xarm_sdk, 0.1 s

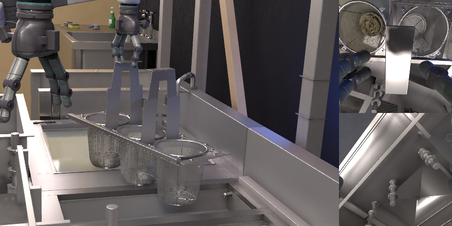R 586 87 1079, 0 0 -100, 0 100 0, 126, tips 0 -75 146, 12 74 147, -12 74 147. L 294 863 1041, 0 0 -100, 92 -38 0, 59, tips 0 38 145, 12 -38 146, -12 -38 146. Camera 1203 -627 1302, -44 87 -24, 89 46 5
right.set_servo_cartesian([585.7, 86.5, 1079.0, -179.9, -0.1, -180.0])
right.set_gripper_position(850)
right.move_thumb(0.0, -74.9, 145.6)
right.move_index(11.5, 73.6, 146.7)
right.move_middle(-11.5, 73.6, 146.7)
left.set_servo_cartesian([293.7, 862.5, 1041.0, -179.9, -0.2, 67.5])
left.set_gripper_position(396)
left.move_thumb(0.0, 37.8, 145.2)
left.move_index(11.5, -38.1, 146.3)
left.move_middle(-11.5, -38.1, 146.3)

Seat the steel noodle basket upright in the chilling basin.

right.set_servo_cartesian([586.2, 86.8, 1078.8, -179.9, -0.1, -179.9])
left.set_servo_cartesian([289.7, 863.9, 1024.0, -179.9, 0.0, 67.5])
left.set_gripper_position(325)
left.move_thumb(0.0, 30.8, 145.2)
left.move_index(11.5, -32.1, 146.3)
left.move_middle(-11.5, -32.1, 146.3)
